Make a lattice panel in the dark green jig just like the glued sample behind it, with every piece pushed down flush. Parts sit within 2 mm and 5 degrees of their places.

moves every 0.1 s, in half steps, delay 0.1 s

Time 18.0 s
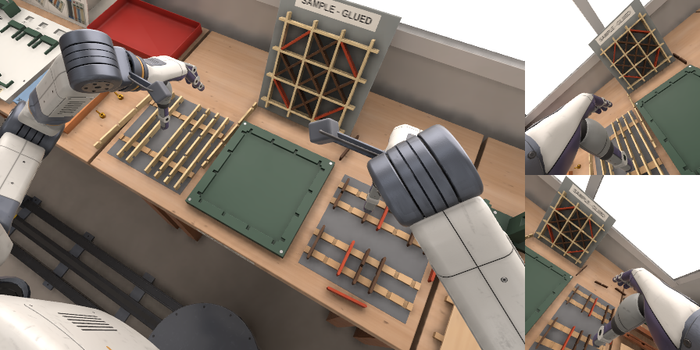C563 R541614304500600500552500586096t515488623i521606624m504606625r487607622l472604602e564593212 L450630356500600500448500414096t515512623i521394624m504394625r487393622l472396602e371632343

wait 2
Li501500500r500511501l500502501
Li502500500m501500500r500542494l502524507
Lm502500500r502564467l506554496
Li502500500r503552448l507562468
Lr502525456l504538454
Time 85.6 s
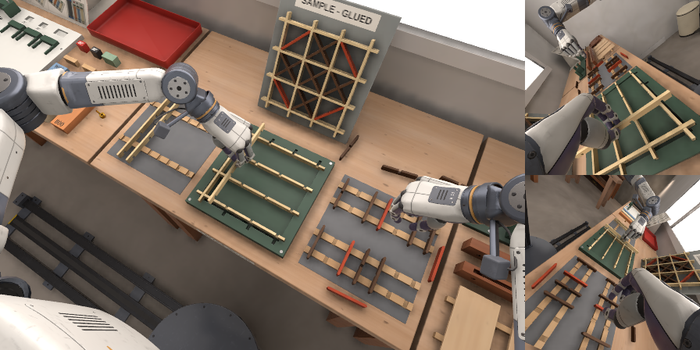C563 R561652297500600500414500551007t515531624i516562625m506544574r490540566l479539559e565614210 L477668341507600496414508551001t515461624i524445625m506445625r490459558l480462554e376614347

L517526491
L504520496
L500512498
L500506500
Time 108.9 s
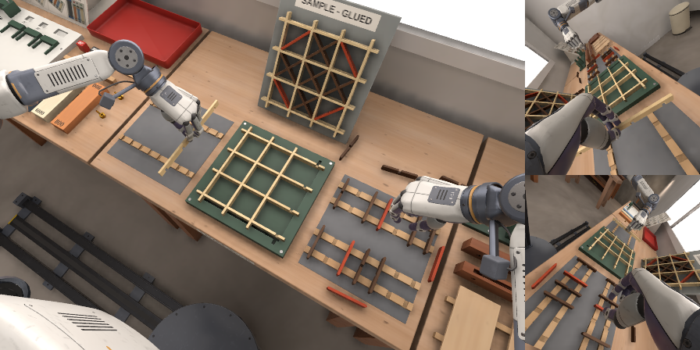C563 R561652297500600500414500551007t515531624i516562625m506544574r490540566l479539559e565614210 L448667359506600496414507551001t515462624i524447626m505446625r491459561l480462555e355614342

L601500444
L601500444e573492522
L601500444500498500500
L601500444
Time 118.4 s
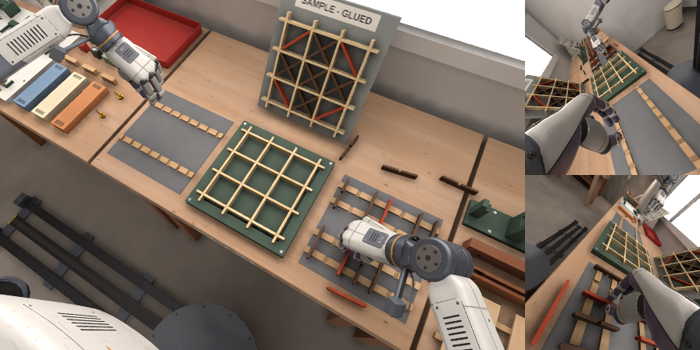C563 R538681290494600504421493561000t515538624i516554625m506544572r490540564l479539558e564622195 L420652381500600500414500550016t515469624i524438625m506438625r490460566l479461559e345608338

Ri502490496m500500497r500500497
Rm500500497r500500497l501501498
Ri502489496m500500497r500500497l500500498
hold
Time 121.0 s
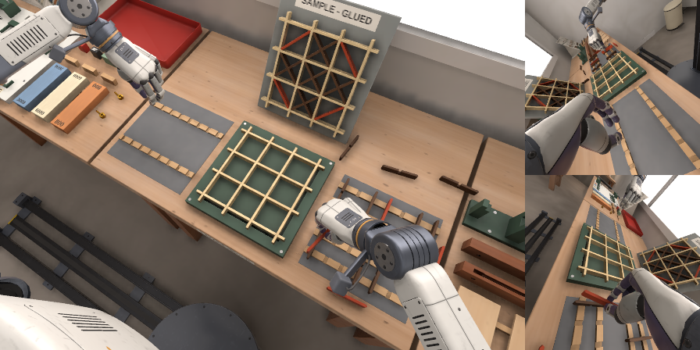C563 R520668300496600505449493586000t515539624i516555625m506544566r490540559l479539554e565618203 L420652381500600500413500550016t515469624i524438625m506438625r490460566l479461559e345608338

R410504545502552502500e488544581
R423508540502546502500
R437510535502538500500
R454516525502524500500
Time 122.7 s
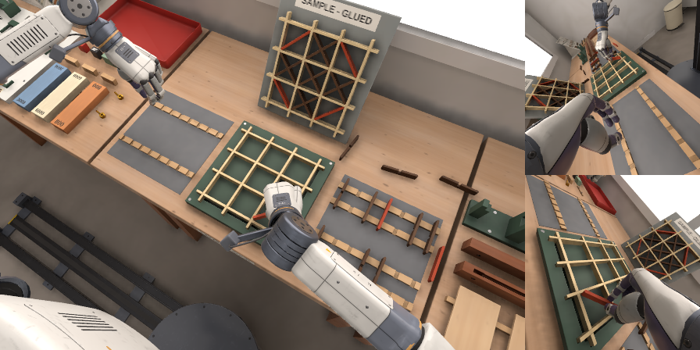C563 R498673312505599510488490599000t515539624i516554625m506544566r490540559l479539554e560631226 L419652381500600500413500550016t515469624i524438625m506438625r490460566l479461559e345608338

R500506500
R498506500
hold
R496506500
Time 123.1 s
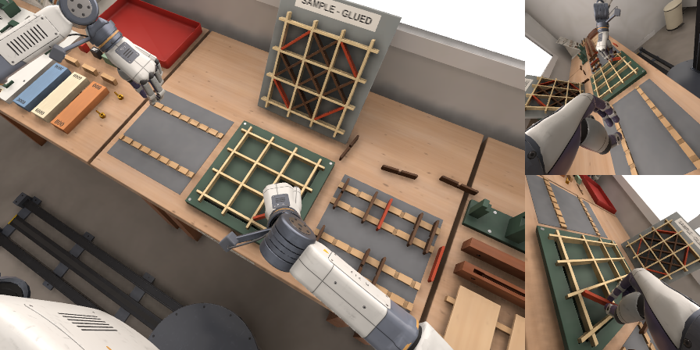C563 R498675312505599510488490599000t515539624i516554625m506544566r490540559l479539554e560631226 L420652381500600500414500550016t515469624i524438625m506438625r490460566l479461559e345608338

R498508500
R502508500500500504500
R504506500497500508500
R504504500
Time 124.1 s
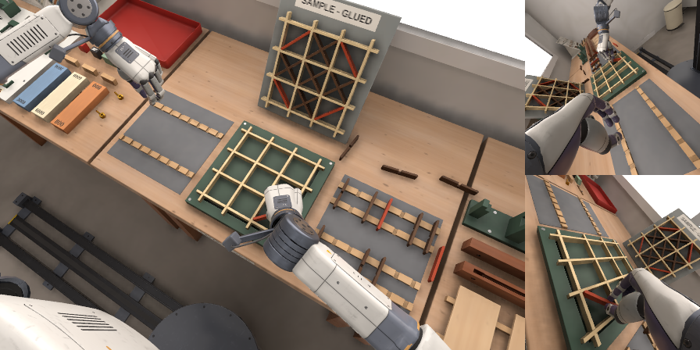C563 R498676312502600509488491599000t515539624i516555625m506544566r490540559l479539554e560632224 L420652381500600500414500550016t515469624i524438625m506438625r490460566l479461559e345608338

R502510500497500508500
R502514500
R502512500
R500508500
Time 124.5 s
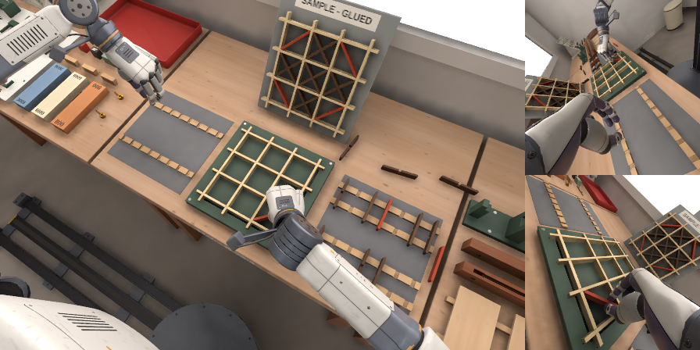C563 R498679312498600508488492599000t515539624i516555625m506544566r490540559l479539554e560633223 L420652381500600500414500550016t515469624i524438625m506438625r490460566l479461559e345608338

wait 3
Rt501505498i501495498
Rt500499500i500499500
Rt500498500i500502500
Rt500496500i499504500
Rt500495500i499506500m500500502r500500502l500500501
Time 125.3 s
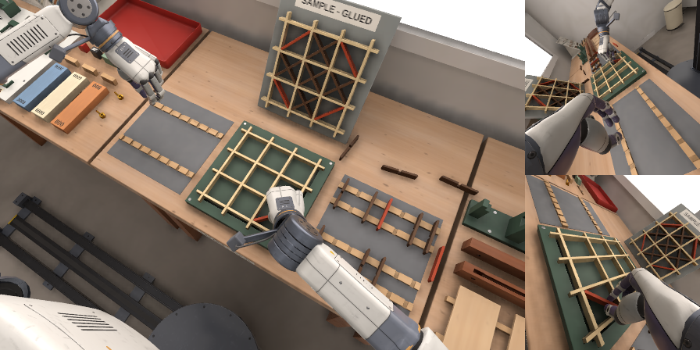C563 R498679312499600508488492599000t515536624i516556626m506544566r490540559l479539554e560633223 L420652381500600500414500550016t515469624i524438625m506438625r490460566l479461559e345608338

Rm500499505l500500503
Rr500501504
Rm500500505r500500504l500500503
R500498500m500500502r500501503l500501503
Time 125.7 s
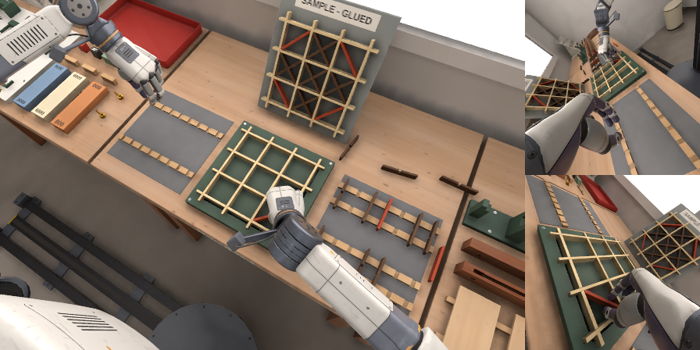C563 R498679312499600508488492599005t514532624i516561626m506543570r490540562l479538557e560633223 L420652381500600500414500550016t515469624i524438625m506438625r490460566l479461559e345608338

R500494500m500500502r500500502l500500502
R502482500m500500502r500500502
R506468502500498500500l500500501
R519460508500490500500
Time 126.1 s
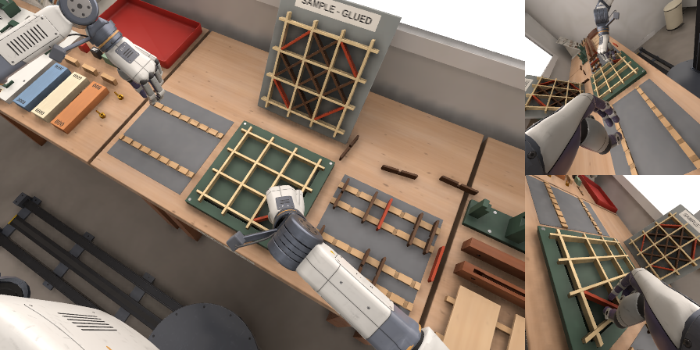C563 R498677312499600508488492599006t515532624i516562626m506543573r491540565l479539559e560632223 L420652381500600500414500550016t515469624i524438625m506438625r490460566l479461559e345608338

R539460517500478500500
R558468527500468500500
R570482531500462500500
R574494534500458500500
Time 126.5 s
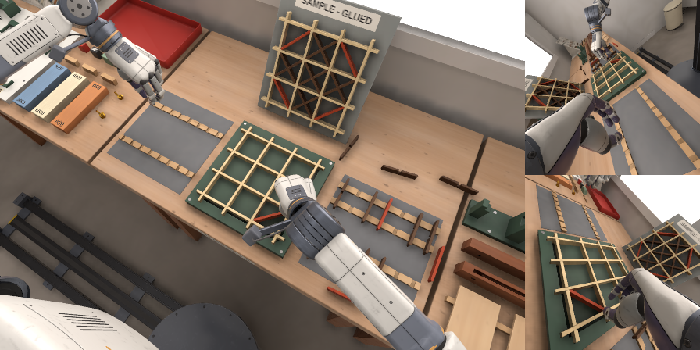C563 R506670315498600508473492596006t515532624i516562626m506543574r491540565l479539560e562625220 L420652381500600500414500550016t515469624i524438625m506438625r490460566l479461559e345608338

R574498534500458500500
R572498534500458500500
R572500534500458500500
R572502534500458500500
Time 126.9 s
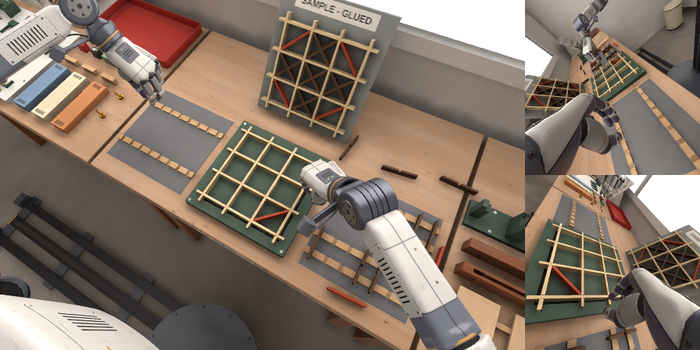C563 R521669321496600506447492584006t515532624i516562626m506543574r491540565l479539560e562624222 L420652381500600500414500550016t515469624i524438625m506438625r490460566l479461559e345608338

R568504531500460500500
R562508529500462500500e484504549
R554512524500468500500
R543516519500476500500
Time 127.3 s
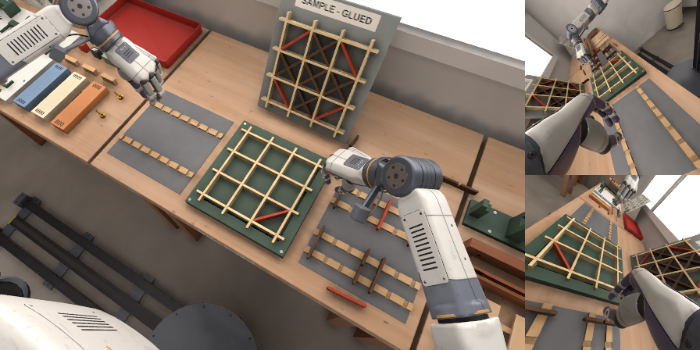C563 R534670327493600505427492568006t515532624i516562626m506543574r491540565l479539560e560625231 L420652381500600500414500550016t515469624i524438625m506438625r490460566l479461559e345608338

R527524512500486500500
R515526507500492498500
R508520503
R502510502
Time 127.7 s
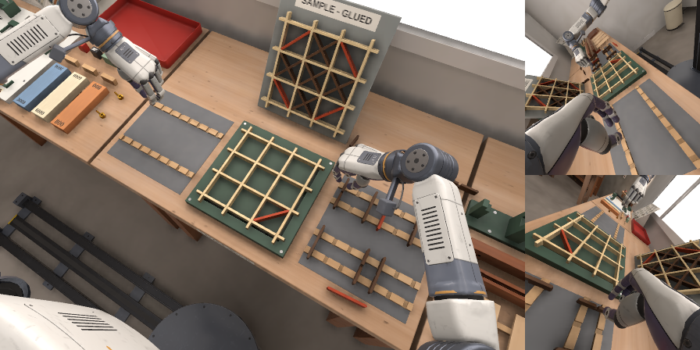C563 R539675329493600504421492560006t515532624i516562626m506543574r491540565l479539560e558627235 L420652381500600500414500550016t515469624i524438625m506438625r490460566l479461559e345608338

hold
hold
hold
hold
hold
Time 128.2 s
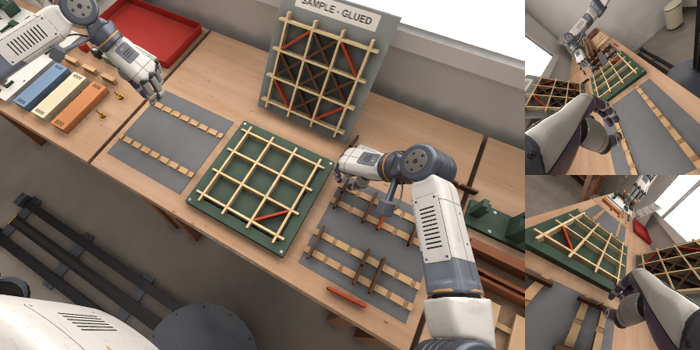C563 R539675330494600504421492560006t515532624i516562626m506543574r491540565l479539560e557627235 L420652381500600500414500550016t515469624i524438625m506438625r490460566l479461559e345608338

R502510498
R502520496
R502526496
R502522498
R500516500
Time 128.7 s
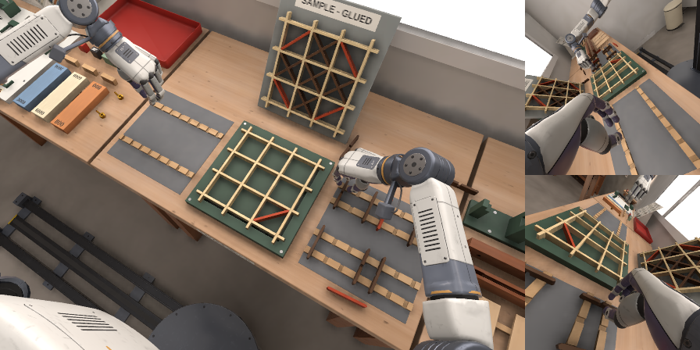C563 R540679329494600504421492560006t515532624i516562626m506543574r491540565l479539560e557629234 L420652381500600500414500550016t515469624i524438625m506438625r490460566l479461559e345608338

R500510502
hold
R500502500
hold
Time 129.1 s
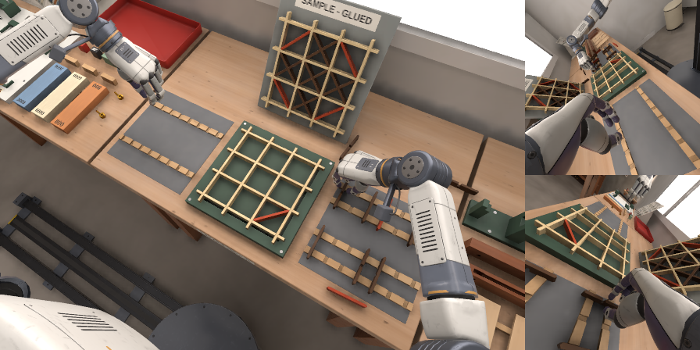C563 R540681329494600504421492560006t515532624i516562626m506543574r491540565l479539560e557630235 L420652381500600500414500550016t515469624i524438625m506438625r490460566l479461559e345608338

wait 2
Rt501505500i501494500
hold
Rt500505500i500494500
Rt500505500i501494500
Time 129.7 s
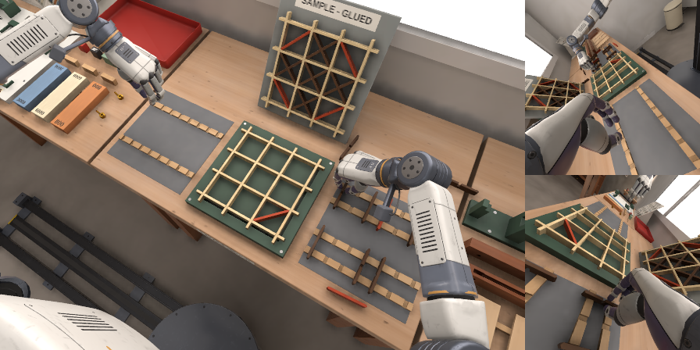C563 R540681329494600504421492560000t515536625i516556626m506543574r491540565l479539560e557630235 L420652381500600500414500550016t515469624i524438625m506438625r490460566l479461559e345608338

Rt500505500i501494499
Rt500502499i501496498
Rt501506497i501492497m500500499r499500499l500500498
Rt501511495i501489495m500500497r500500497l501500497
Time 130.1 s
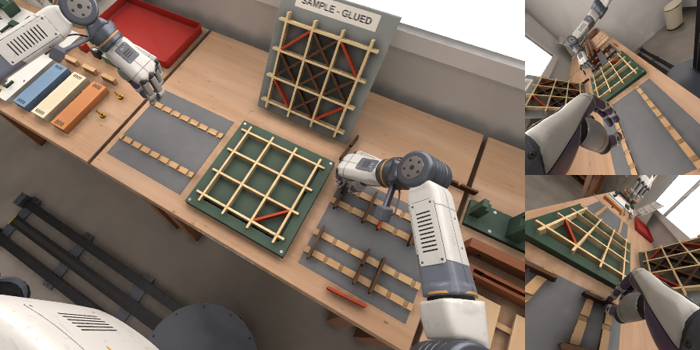C563 R540681329494600504421492560000t515537625i517554626m506543574r490540565l479539560e557630235 L420652381500600500414500550016t515469624i524438625m506438625r490460566l479461559e345608338

hold
Rm500500497r500500497l501501497
Rm500500497r500500497
Rm500500497l501500498
Rm500500497r500500497l500500498
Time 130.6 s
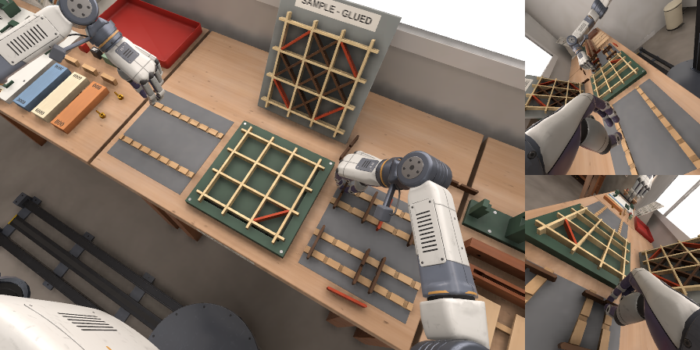C563 R540681329494600504421492560000t515538624i516554625m506544568r490540561l479540555e557630235 L420652381500600500414500550016t515469624i524438625m506438625r490460566l479461559e345608338

Rm500500497l501499499
hold
Rm500500499
Rl501499500
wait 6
R500496500
R500492500
R500478500
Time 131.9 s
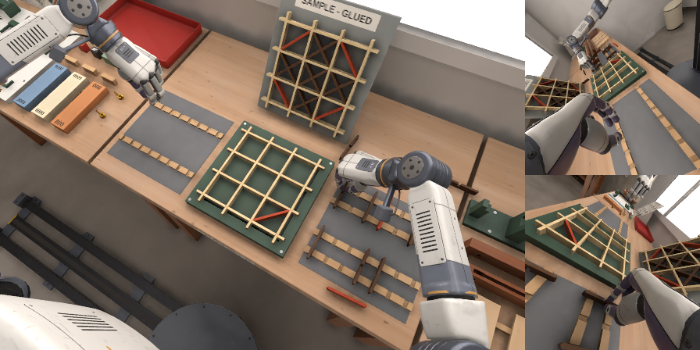C563 R540680329494600504421492560000t515538624i516554625m506544566r491540559l480538554e557630235 L420652381500600500414500550016t515469624i524438625m506438625r490460566l479461559e345608338

R496464502500502500500
R481448511500512500500
R460442521500524500500e508468499
R433456535500540500500e506470502
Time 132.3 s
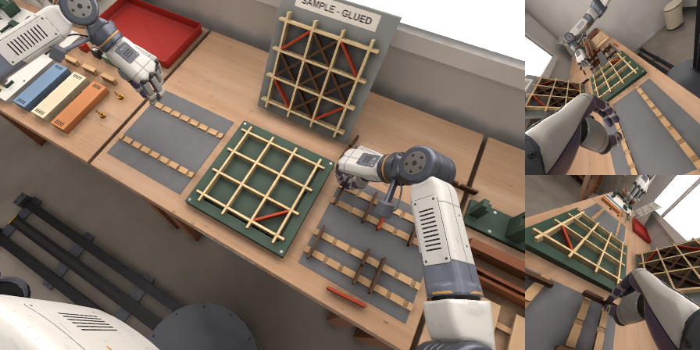C563 R538673330494600504424492564000t515538624i516554625m507544566r491540559l480538554e558626234 L420652381500600500414500550016t515469624i524438625m506438625r490460566l479461559e345608338

R412476543500552500500e501472512
R400494551500558500500
R398498552502558500500
R402502549502556502500
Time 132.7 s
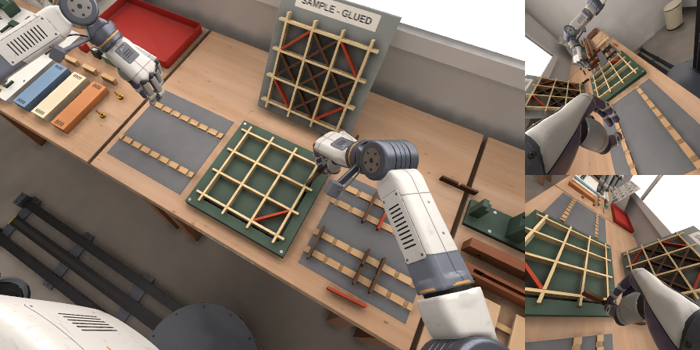C563 R521668339496600506450493586000t515538624i516554625m507544566r491540559l480538554e557621239 L420652381500600500414500550016t515469624i524438625m506438625r490460566l479461559e345608338

R410502543502552502500
R427508537502544500500
R439512531502534500500
R458520521502520500500
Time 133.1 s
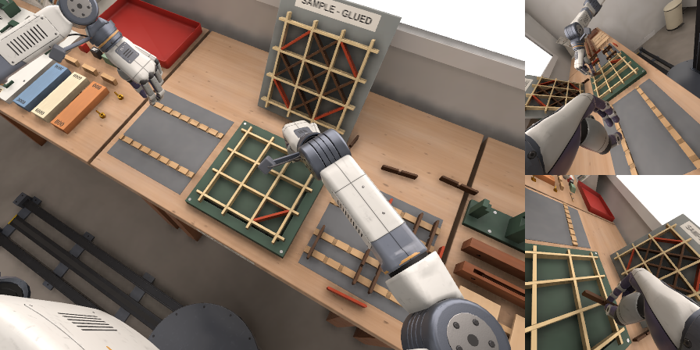C563 R505669348498600508480492598000t515538624i516554625m507544566r491540559l480538554e551620250 L420652381500600500414500550016t515469624i524438625m506438625r490460566l479461559e345608338

R475520514500510500500
R489518507500504500500
R496512502
hold
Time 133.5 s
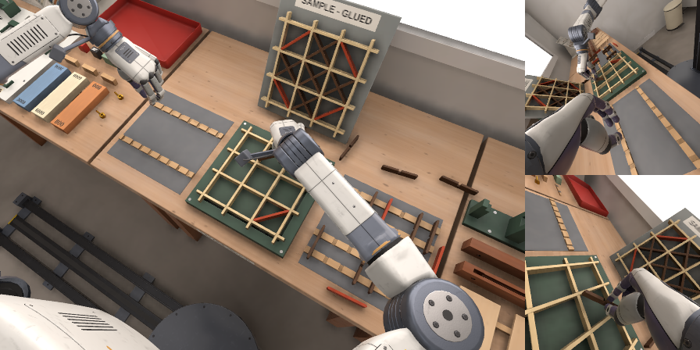C563 R500673351498600508487492599000t515538624i516554625m507544566r491540559l480538554e549623253 L420652381500600500414500550016t515469624i524438625m506438625r490460566l479461559e345608338

hold
hold
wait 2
R500498500503500492500e500492502
R500498502505498486500e498488506
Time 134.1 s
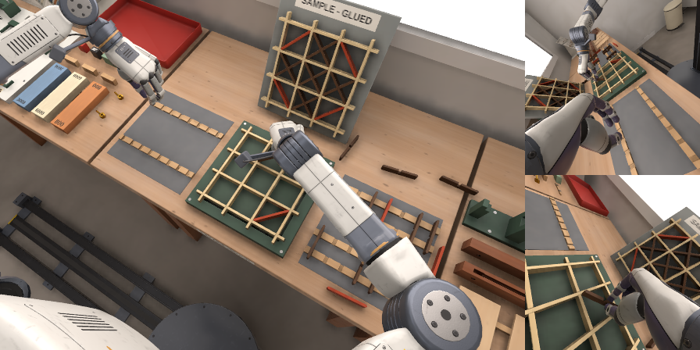C563 R500673351499600508487492599000t515538624i516554625m507544566r491540559l480538554e549622252 L420652381500600500414500550016t515469624i524438625m506438625r490460566l479461559e345608338

R498500502505498488500
R500504500502500494500
R500506500
R500506500
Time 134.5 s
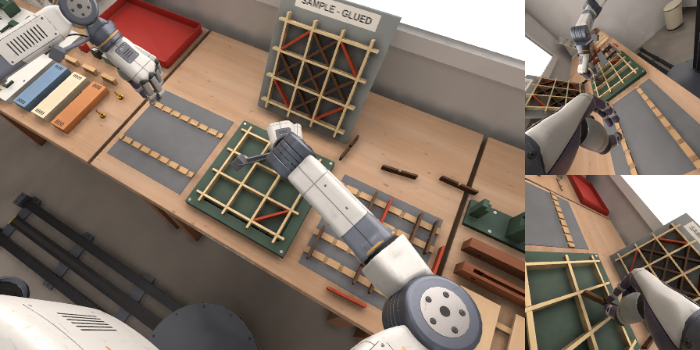C563 R500674351505599511486490598000t515538624i516554625m506544566r491540559l480538554e549622253 L419652381500600500414500550016t515469624i524438625m506438625r490460566l479461559e345608338

R498506500
R498504498
R498506498
R500508500
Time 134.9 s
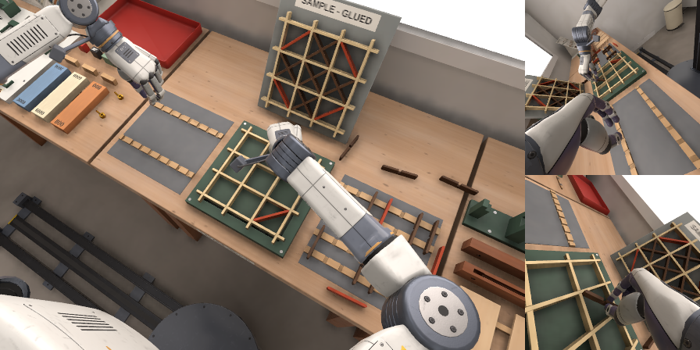C563 R500675351505599511486490598000t515538624i516554625m507544566r491540559l480538554e549622253 L420652381500600500414500550016t515469624i524438625m506438625r490460566l479461559e345608338

R502510500500500504500
R504508502498500506500
R504504500498500506500
hold
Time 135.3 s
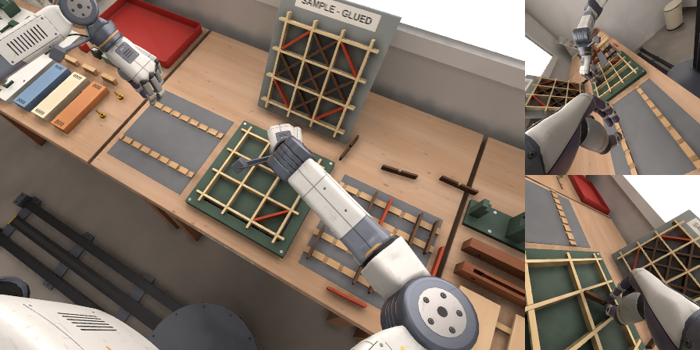C563 R501676351503599510486491599000t515538624i516554625m506544566r491540559l480538554e549623253 L420652381500600500414500550016t515469624i524438625m506438625r490460566l479461559e345608338

hold
hold
hold
hold
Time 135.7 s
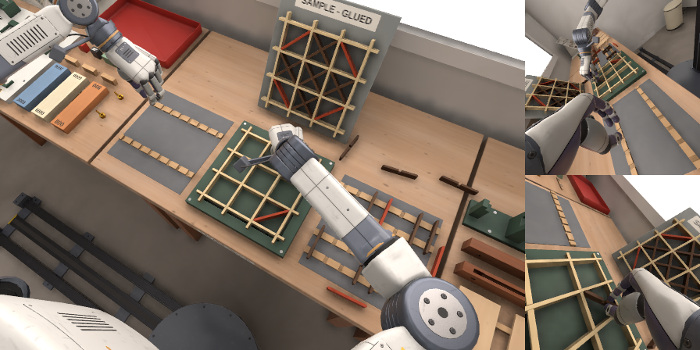C563 R501676351502600510486491599000t515538624i516554625m507544566r491540559l480538554e549623253 L420652381500600500414500550016t515469624i524438625m506438625r490460566l479461559e345608338

R500504500500500504500
R502510502499500508500
R502514500
R502512500
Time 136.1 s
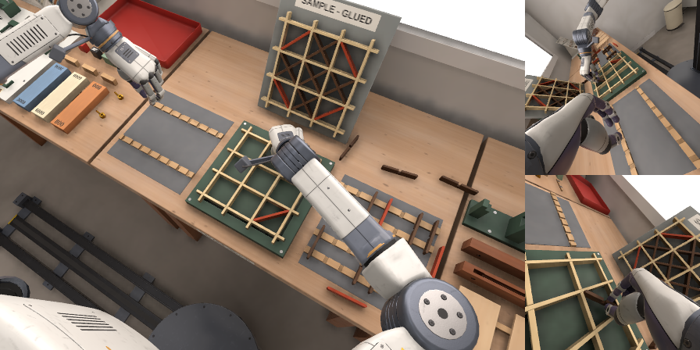C563 R501677351499600509487490599000t515538624i516554625m507544566r491540559l480538554e549624252 L420652381500600500414500550016t515469624i524438625m506438625r490460566l479461559e345608338

R500508500
hold
hold
hold
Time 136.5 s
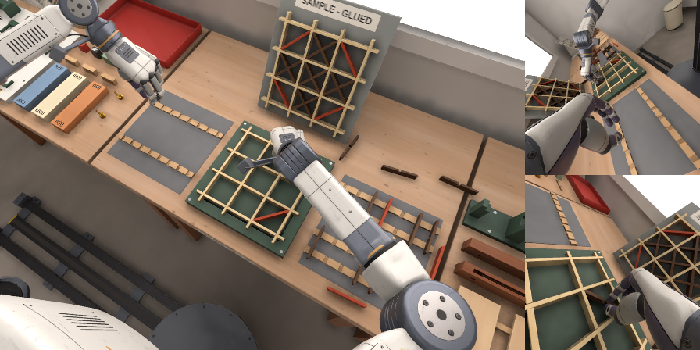C563 R501679351498600510487490599000t515538624i516554625m507544566r491540559l480538554e549625252 L420652381500600500414500550016t515469624i524438625m506438625r490460566l479461559e345608338

Rt501508497i502492497l500500501
Rt500503499i500497499l500500501
Rt500499500i500501500l501500500
Rt500497500i499503500l500500499
Rt500496500i499504500
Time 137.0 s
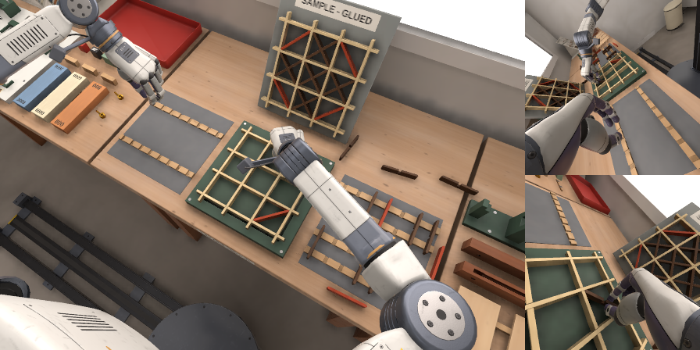C563 R501679351498600510487490599000t515536624i516555625m507544566r491540559l480538554e549625252 L420652381500600500414500550016t515469624i524438625m506438625r490460566l479461559e345608338

hold
Rt500499500i499504500m500500502r500500502l500500501
Rt500499500r500500503
Ri500503500m500500502r500500504l500501504
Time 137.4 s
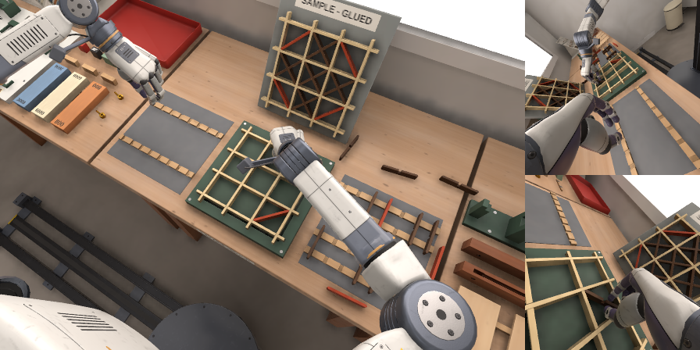C563 R501679351498600510487490599003t515533624i516559625m507544567r491540560l479538554e549625252 L420652381500600500414500550016t515469624i524438625m506438625r490460566l479461559e345608338

R500496500m500500502
R500492500i500501500m500500502l500500502
R502478498t500499501m500500502r500500502l500500502
R505466492498498500500m500500502
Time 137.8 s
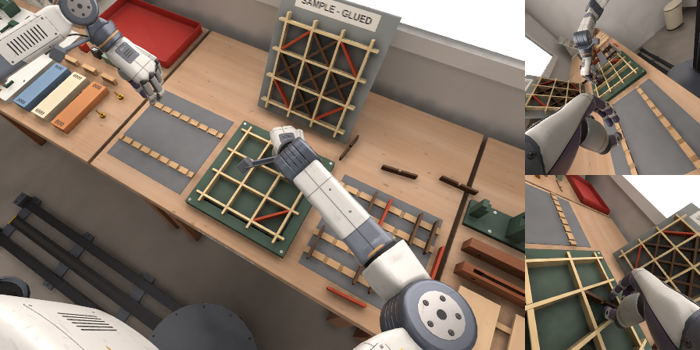C563 R501678351499600510487490599005t515533624i516561625m507544570r491540563l479539557e549624252 L420652381500600500414500550016t515469624i524438625m506438625r490460566l479461559e345608338

R518458475498494500500m500500502r500500502
R534460452500488500500m500500502l500500501
R553474430500478500500m500500502r499500502e550472426
R563486415500470500500m500500502
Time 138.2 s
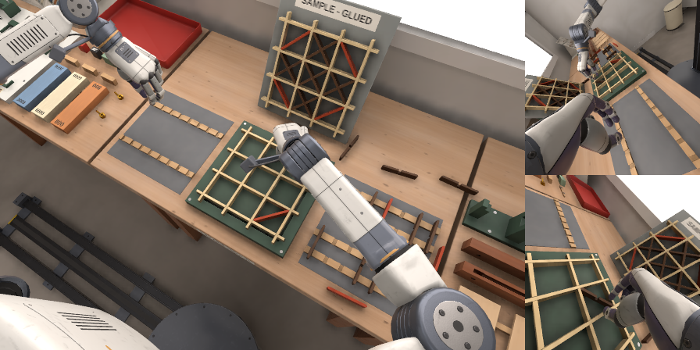C563 R505670345498600509481491598005t515532625i516561625m507544572r491540565l478539559e555620243 L419652381500600500413501550016t515469624i524438625m506438625r490460566l479461559e345608338

R567496409498466502500
R567500407498464502500
R567502409498464502500
R569502409498466500500
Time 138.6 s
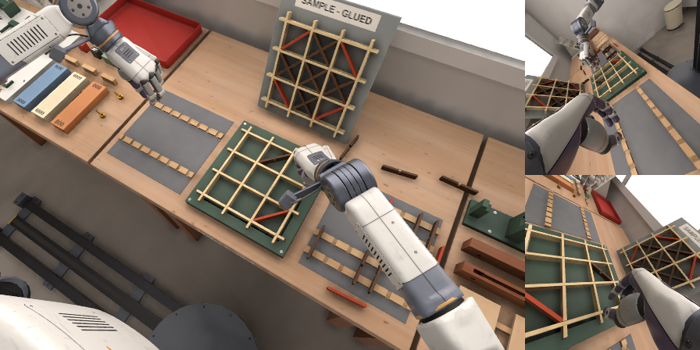C563 R517669327496600508460491591005t515532625i516561625m507544574r490540566l478539559e563618223 L420652381500600500413501550016t515469624i524438625m506438625r490460566l479461559e345608338

R567500407498466500500
R567500407498464500500
R567502407498464502500
R569502409498464502500
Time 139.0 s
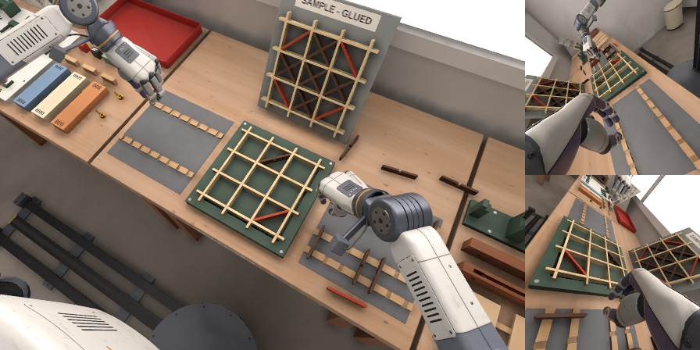C563 R530669308495600506440492579005t515532625i516561625m507544574r490540566l478539559e565619206 L420652381500600500413501550016t515469624i524438625m506438625r490460566l479461559e345608338

R565504415498468500500e501490434
R558506420498470500500
R549512434498478500500
R540518447498484500500
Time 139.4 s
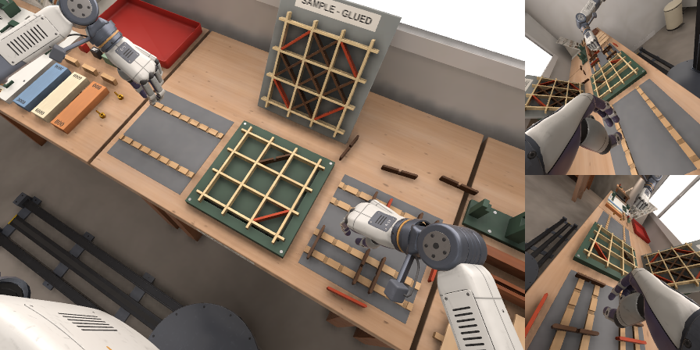C563 R541670291494600505424492565005t515532625i516561625m507544574r490540566l478539559e565617194 L420652381500600500414500550016t515469624i524438625m506438625r490460566l479461559e345608338

R527524466
R515526481500496500500
R505520492
R500512498
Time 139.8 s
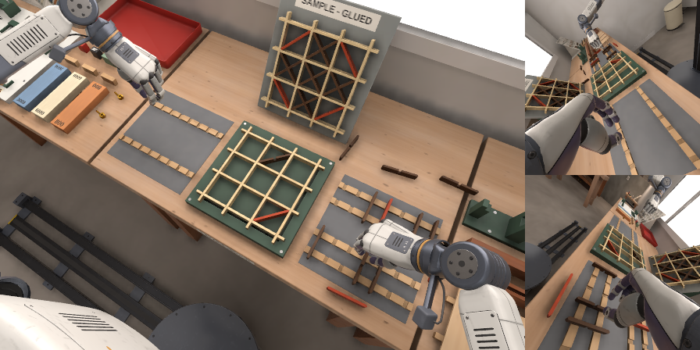C563 R546674285493600504421492561005t515532625i516561625m507544574r490540566l478539559e564618191 L420652381500600500413500550016t515469624i524438625m506438625r490460566l479461559e345608338

R500506502
hold
hold
hold
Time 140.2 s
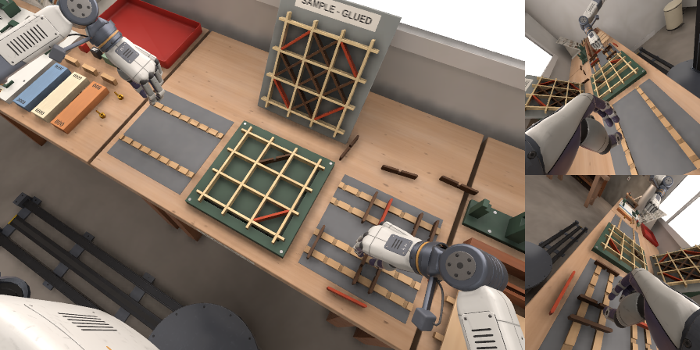C563 R546676285494600504421492561005t515532625i516561625m507544574r490540566l478539559e564618191 L420652381500600500414500550016t515469624i524438625m506438625r490460566l479461559e345608338

hold
R500510498
R500520498
R500524498
R500522500
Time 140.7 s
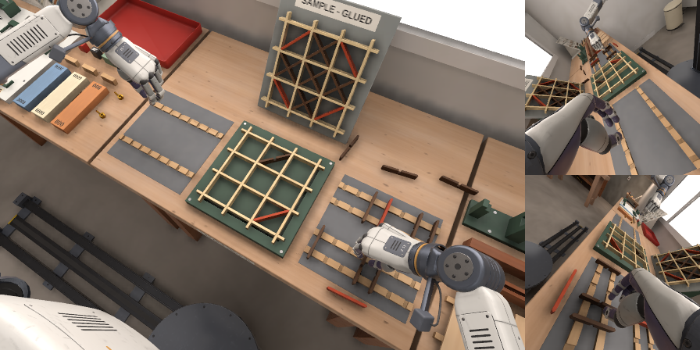C563 R546678285493600504421492561005t515532625i516561625m507544574r490540566l478539559e564619191 L420652381500600500414500550016t515469624i524438625m506438625r490460566l479461559e345608338

R500516500
R500510500
hold
R500502500
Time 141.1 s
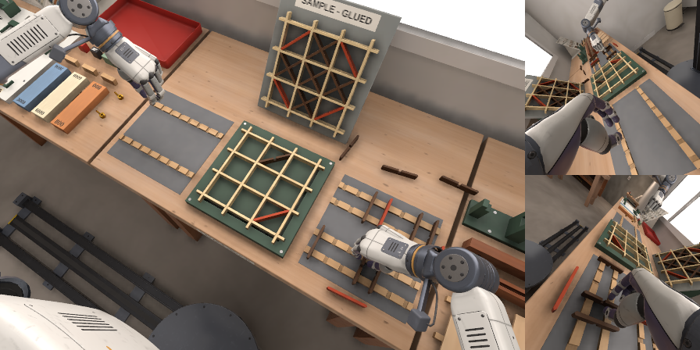C563 R546681285494600504421492561005t515532625i516561625m507544574r490540566l478539559e564620191 L420652381500600500414500550016t515469624i524438625m506438625r490460566l479461559e345608338

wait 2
Rt500506500i500496500
hold
Rt500506499i500496500
Rt500506499i500495500
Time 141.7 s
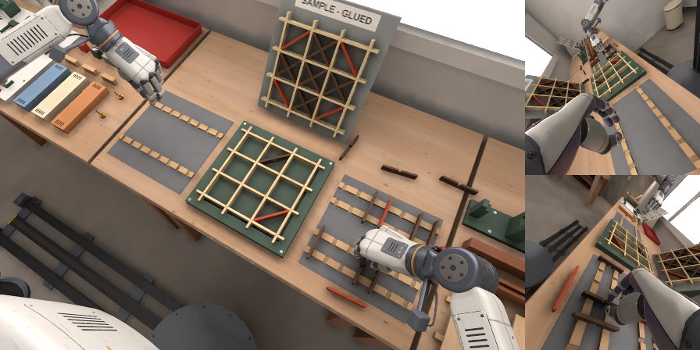C563 R546681285494600504421492561000t515537625i516558625m507544574r490540566l478539559e564620191 L420652381500600500414500550016t515469624i524438625m506438625r490460566l479461559e345608338

Rt500505500
Rt500501499i500498499
Rt501505498i501494497m500500499r500501498l501501499
Rt502510496i502490496m500500497r500500497l501501497
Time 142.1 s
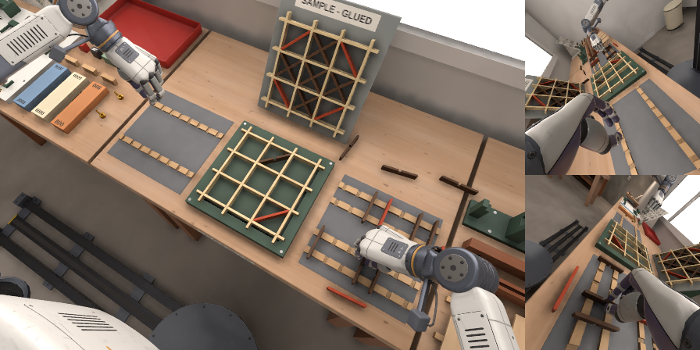C563 R546681285494600504421492561000t515538624i516556625m507544574r490540566l478539559e564620191 L420652381500600500414500550016t515469624i524438625m506438625r490460566l479461559e345608338

hold
Rm500500497r500500497l501500497
Rm500500497r500500497
Rm500500497l500500498
Rm500500497r500500497l500500498
